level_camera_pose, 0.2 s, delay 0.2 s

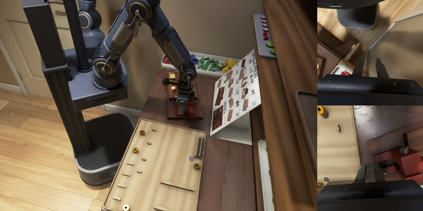R 133 755 745, -1 100 0, 23 0 97, 20. L -124 663 1303, 0 100 0, -40 0 92, 30. Base. Camera 1601, 2 70 71, 100 -3 0
R533689436499600500523500597020 L469666576500600500460500592030 B500500500

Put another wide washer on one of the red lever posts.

R547693445500600500523500597000
